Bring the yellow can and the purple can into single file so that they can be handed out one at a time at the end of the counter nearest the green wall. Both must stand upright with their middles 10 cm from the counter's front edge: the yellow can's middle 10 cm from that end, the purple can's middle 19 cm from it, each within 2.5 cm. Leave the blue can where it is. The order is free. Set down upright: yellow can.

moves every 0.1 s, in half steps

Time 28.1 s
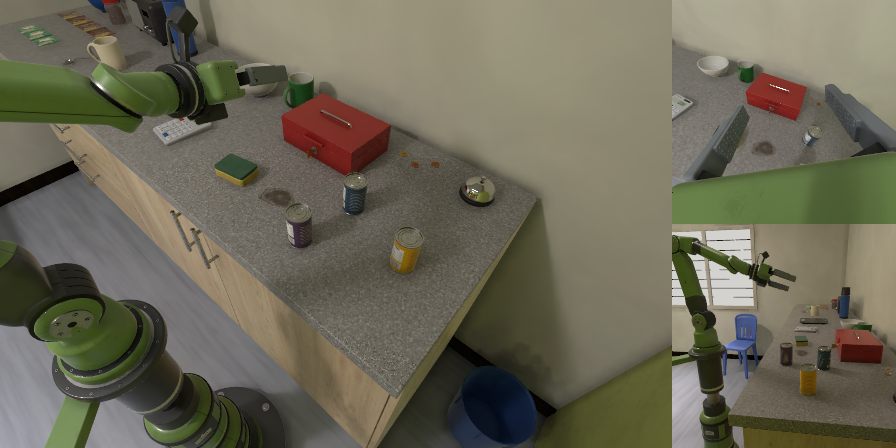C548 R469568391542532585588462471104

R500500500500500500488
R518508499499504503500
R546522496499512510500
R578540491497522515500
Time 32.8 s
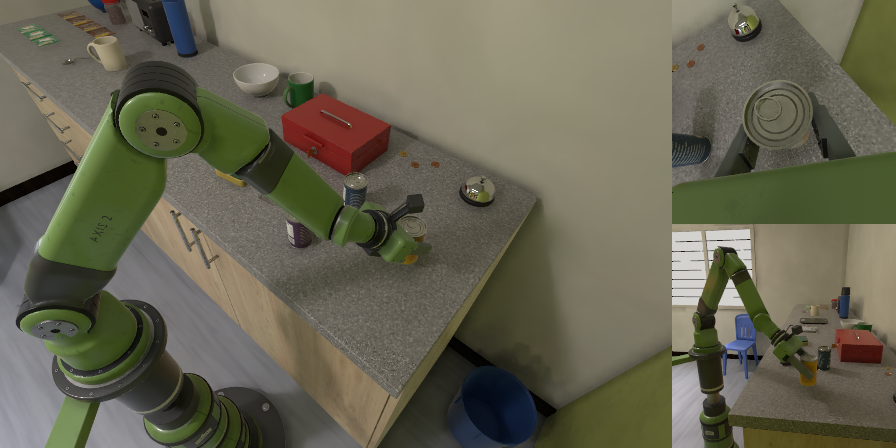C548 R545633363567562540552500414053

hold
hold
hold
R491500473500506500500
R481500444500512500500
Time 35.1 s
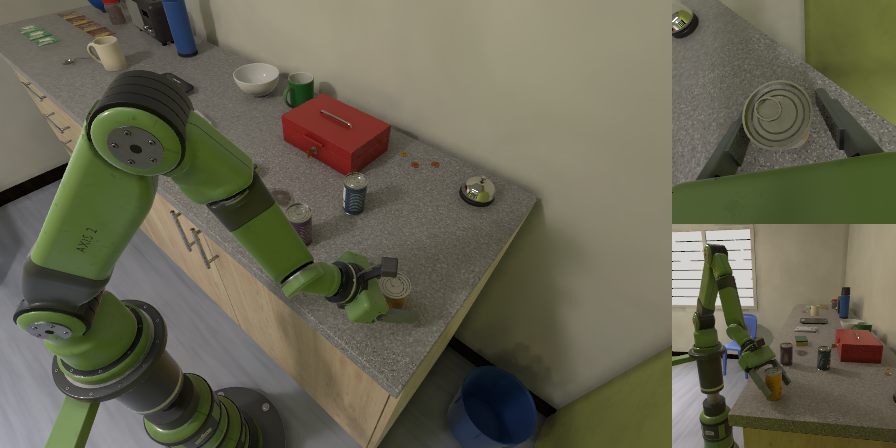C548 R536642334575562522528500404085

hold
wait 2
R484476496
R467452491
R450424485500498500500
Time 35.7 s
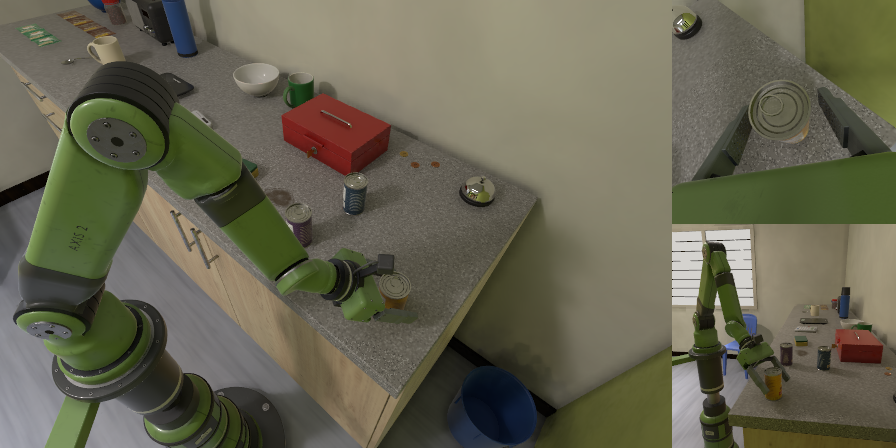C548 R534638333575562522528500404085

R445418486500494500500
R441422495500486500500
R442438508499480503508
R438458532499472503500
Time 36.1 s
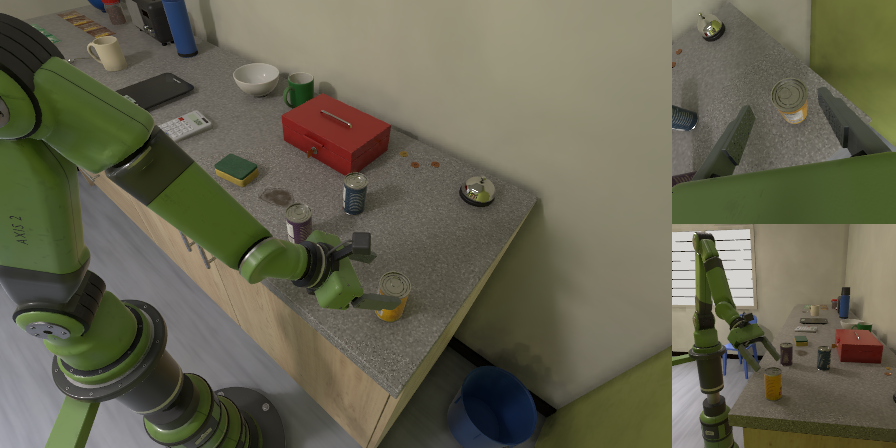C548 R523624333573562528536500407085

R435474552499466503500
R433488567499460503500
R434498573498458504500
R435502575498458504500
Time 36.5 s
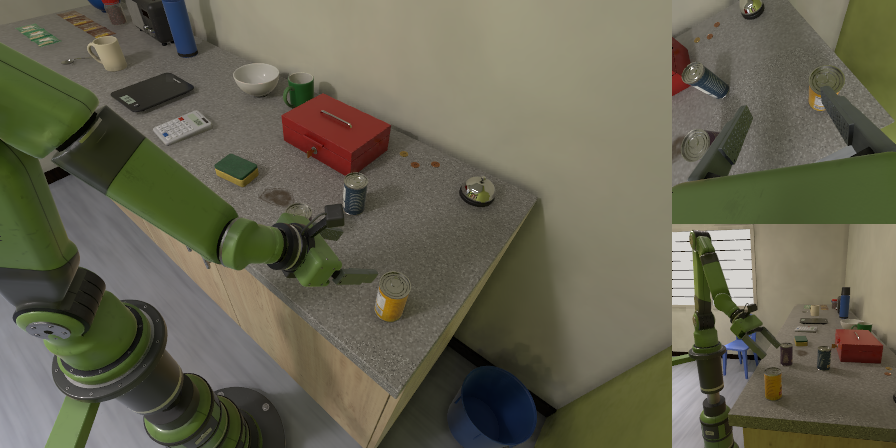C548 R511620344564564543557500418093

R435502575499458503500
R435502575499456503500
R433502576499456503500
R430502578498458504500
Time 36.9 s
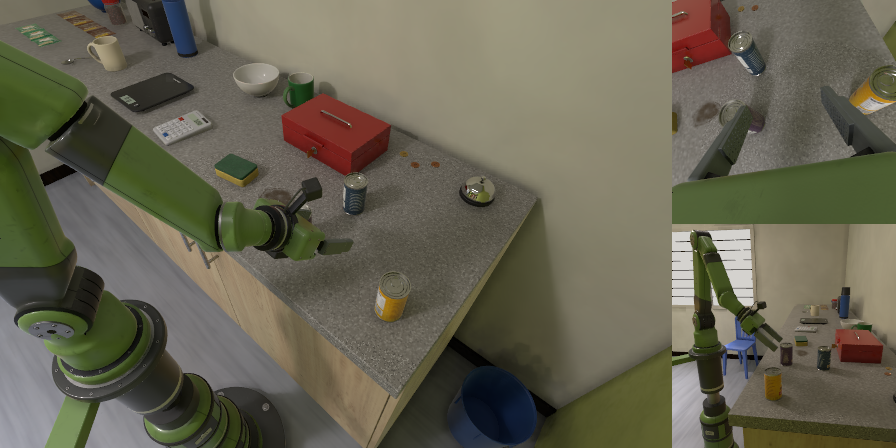C548 R498620358548566558577500436093

R426502583499460503500
R432502574498466501500
R443502561498476501500
R466500536500486500500
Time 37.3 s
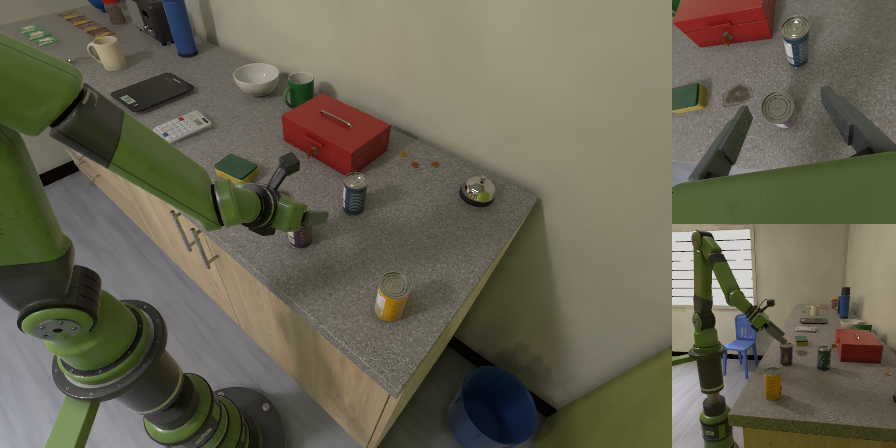C548 R486621372534567566589499454093

R484500516
R498500504
hold
hold
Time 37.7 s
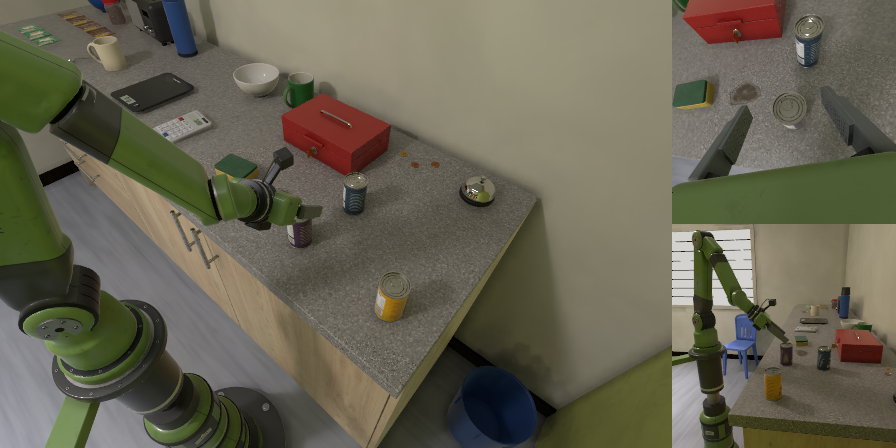C548 R484621374532567567590500457093

R504516502
R507532508
R510552513
R510560517
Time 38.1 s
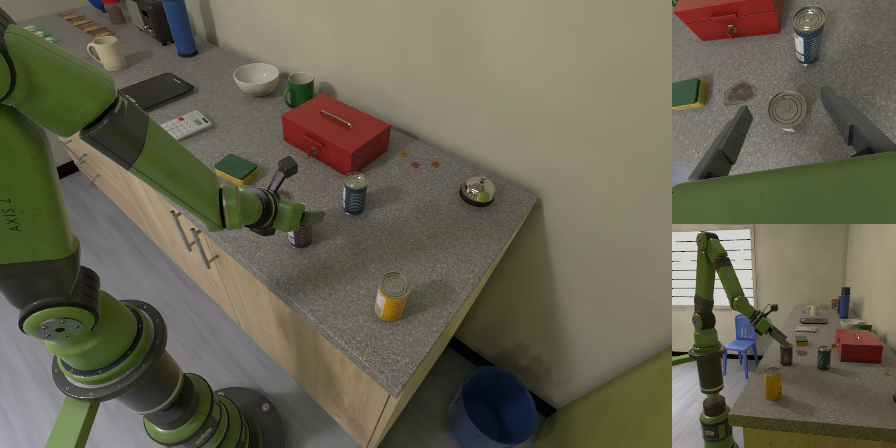C548 R485627375532567567590500457093

R511570519
R511574523500500500482
R510564522
R508550518
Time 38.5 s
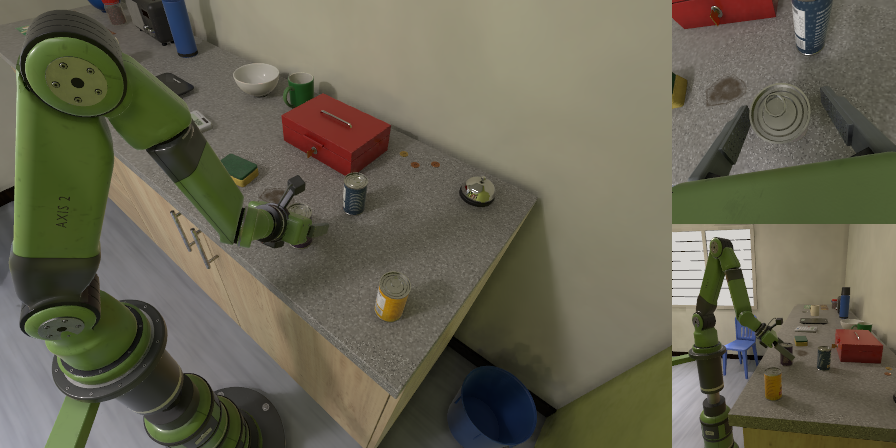C548 R487640379532567567590500457088

R505528509
hold
hold
R500500500500500500463
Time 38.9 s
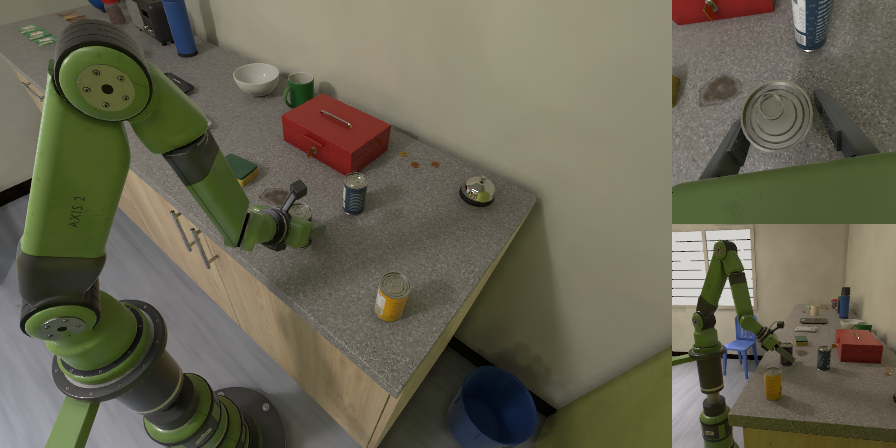C548 R488643380532567567590500457073

hold
hold
hold
hold
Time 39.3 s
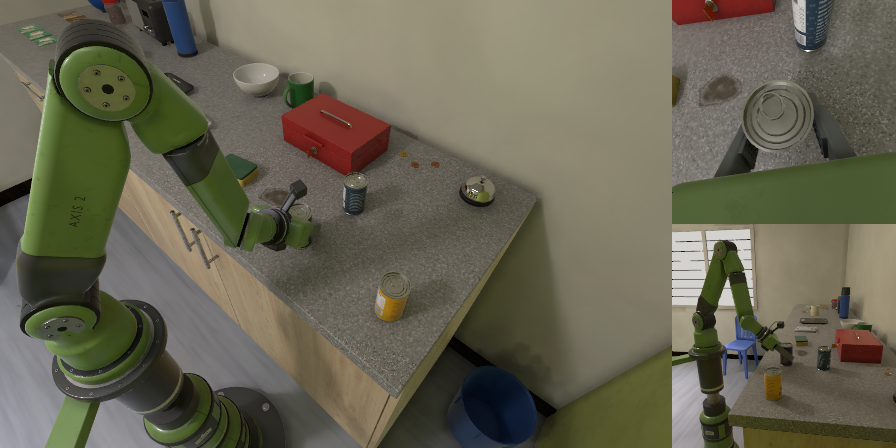C548 R488643380533567567590500457053

hold
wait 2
R500480500
R500460500
R500446500
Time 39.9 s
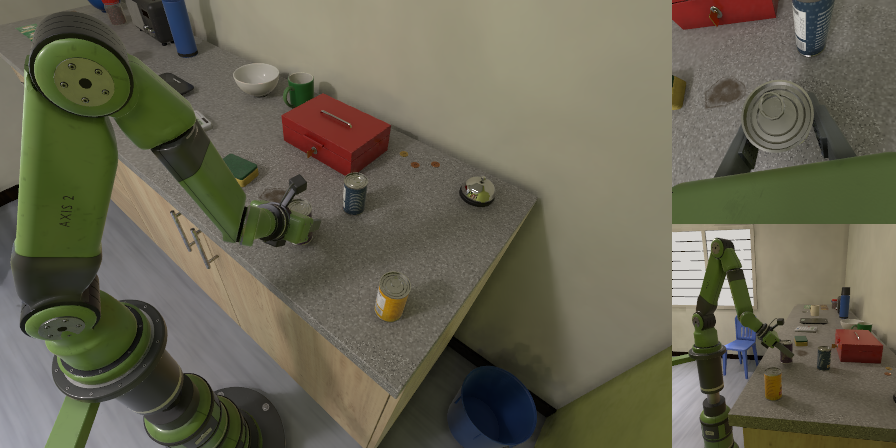C548 R488638380532567567590500457053

R500448500
R500464500
hold
hold
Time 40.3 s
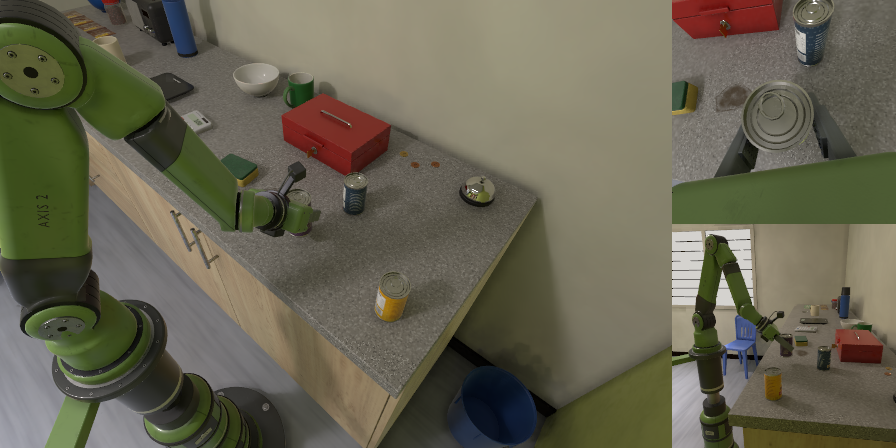C548 R488633380532567567590500457053

hold
R525500479500510500500
R550500455500520500500
R570498434500532500500
R574498429500538500500
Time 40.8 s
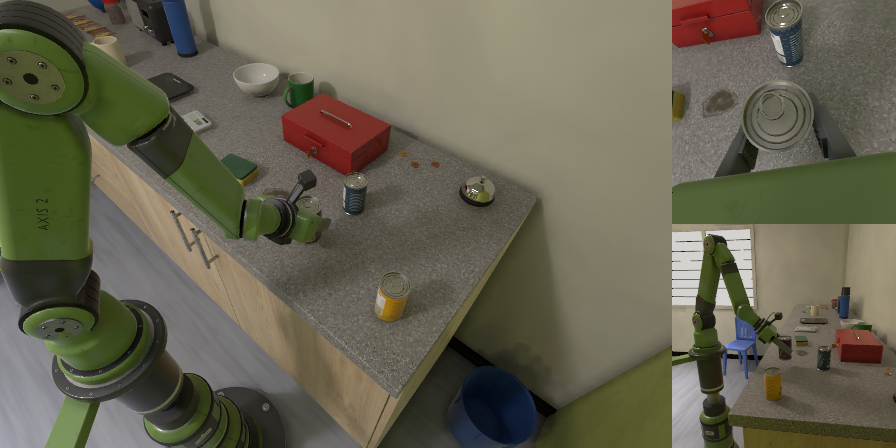C548 R495633373539567563585500447053

R576500428500542500500
R574502429498544501500
R575510426498544501500
R573520427500542500500
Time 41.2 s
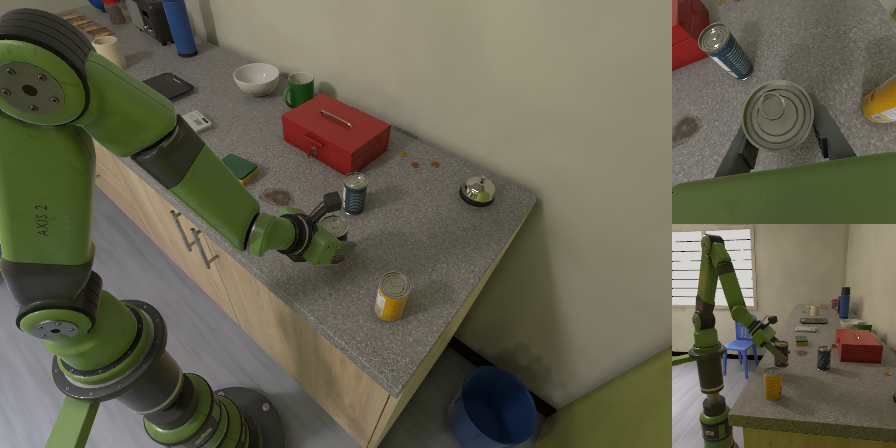C548 R509633360555567550567500426053

R560536440499530498500
R541548460499518498500
R521544481
R508532493500504500500
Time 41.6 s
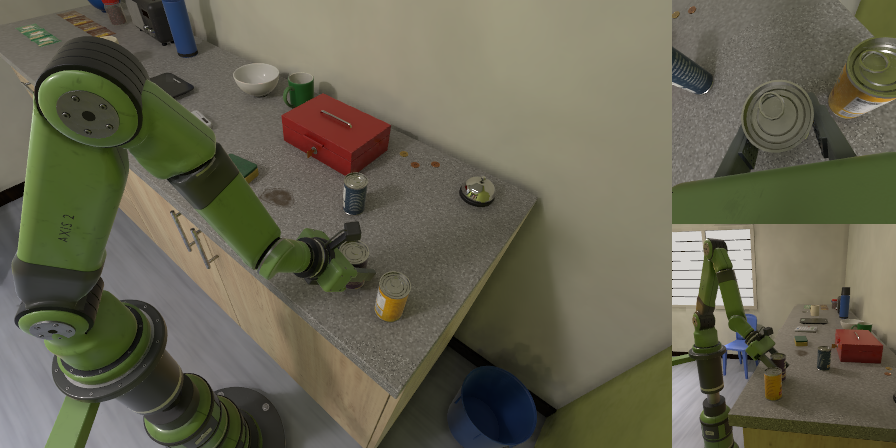C548 R518641351562567542556500417053

R501514497
hold
hold
R498500501500500500519
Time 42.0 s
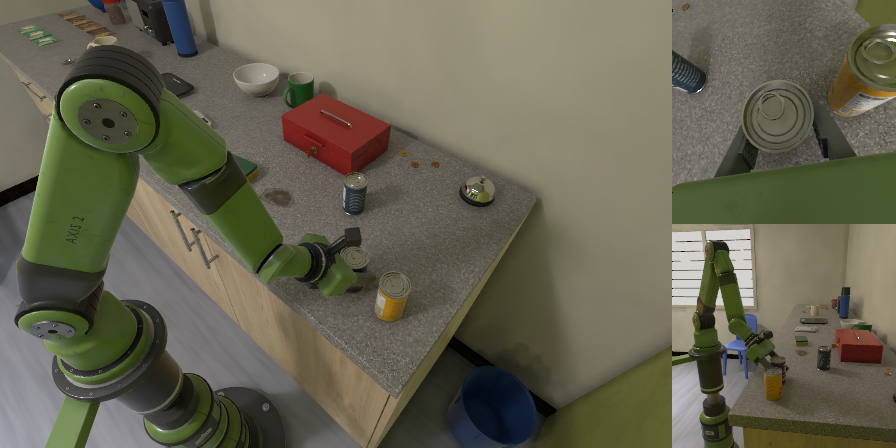C548 R518643351562567541556500417053

hold
hold
R500500500
R499498498
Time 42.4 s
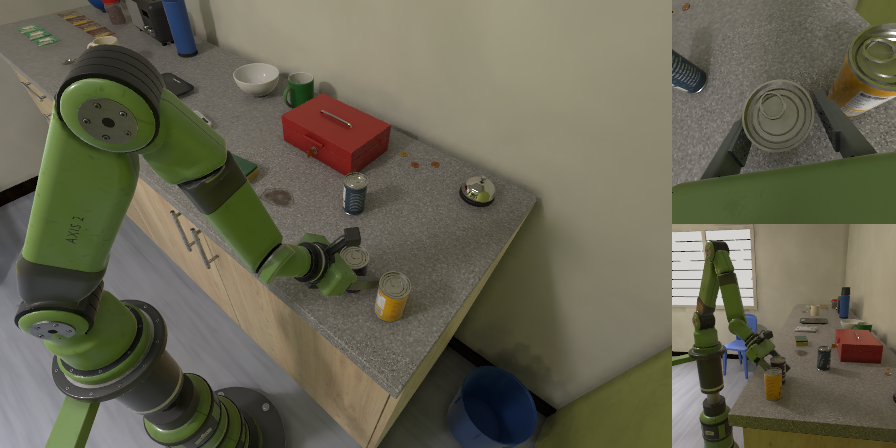C548 R518643351562567541555500417072

R488480491
R476456482
R462430474
R454418469
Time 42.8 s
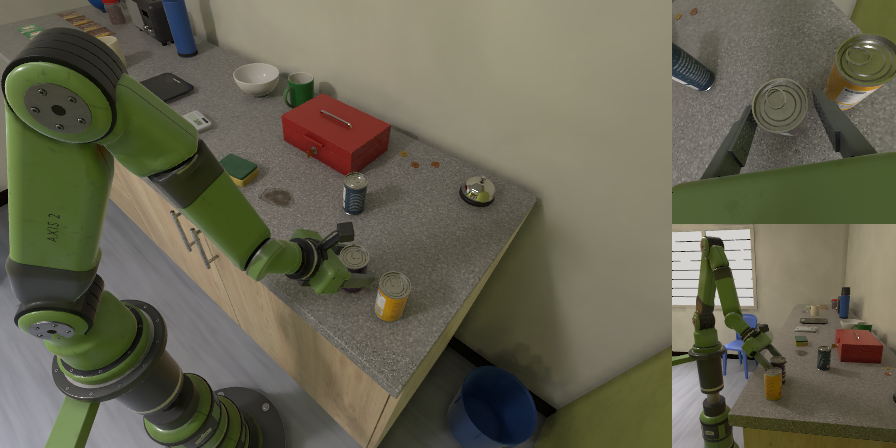C548 R514636348562567541556500417072

R451416468
R457426470
R463436476
R470446480
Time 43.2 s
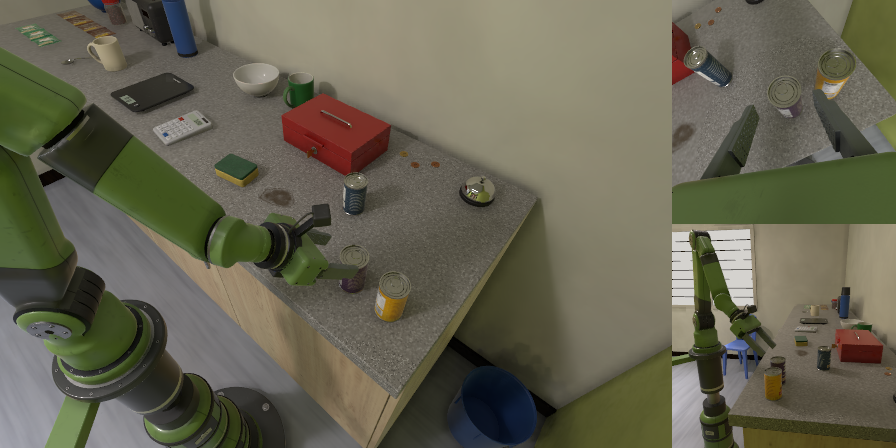C548 R505621342562567541556500417072

R477458484
R483468487
R490482492
hold
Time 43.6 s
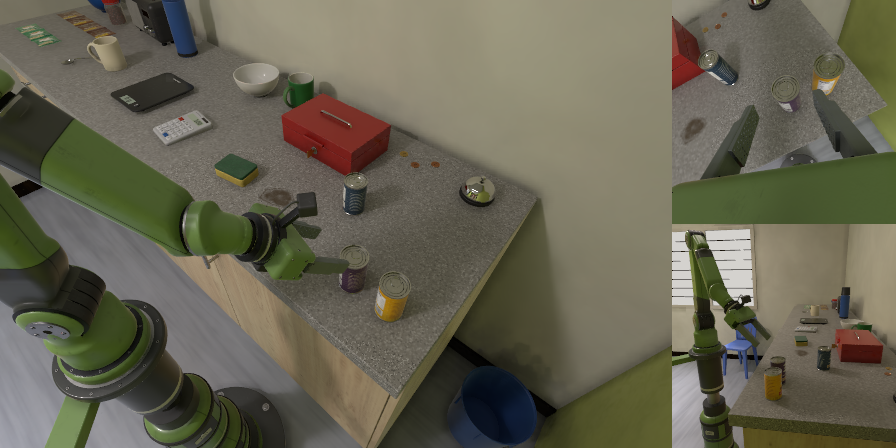C548 R502614340562567541556500417072

R500500500
hold
hold
hold
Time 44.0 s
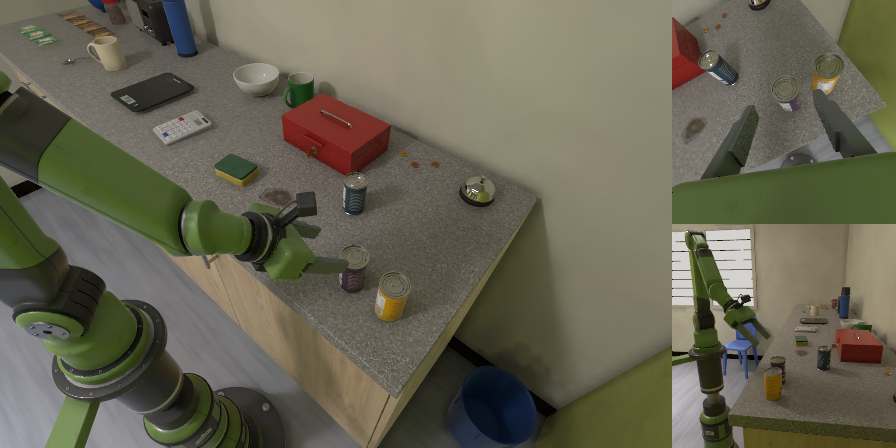C548 R502614340562567541556500417072

hold
hold
hold
hold
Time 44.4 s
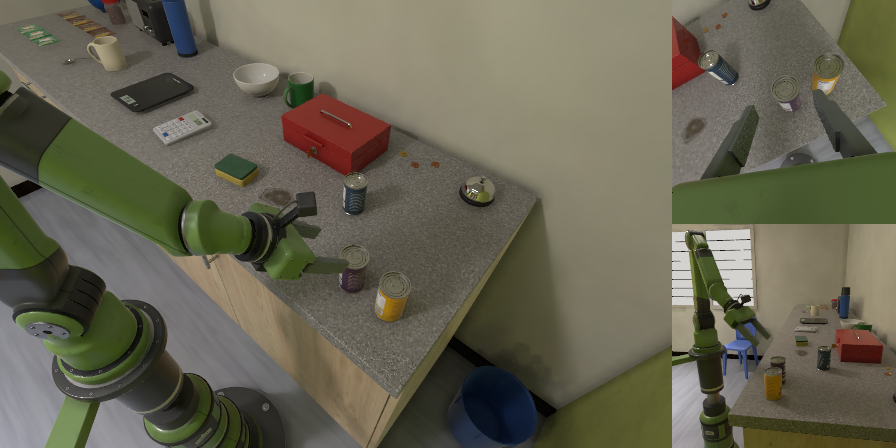C548 R502614340562567541556500417072

done
